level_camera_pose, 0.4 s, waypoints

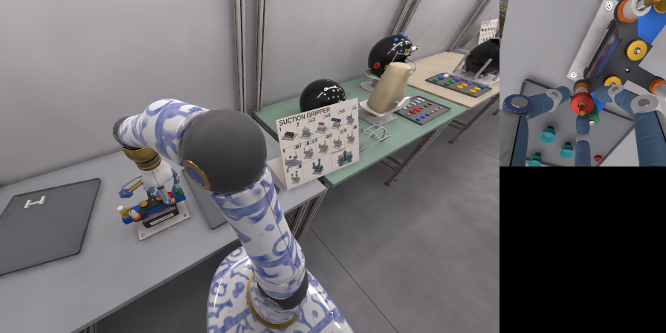R -269 510 349, 0 100 0, -46 0 89, 35, tips 0 -26 147, 22 12 146, -22 13 146. Base. Head -30 47. Camera 657, 0 73 68, 100 0 0
R433627337500600500454500589035t500500500i500500500m500500500 B500500500 E500500

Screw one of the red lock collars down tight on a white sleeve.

R433627337500600500403500522036t500501500
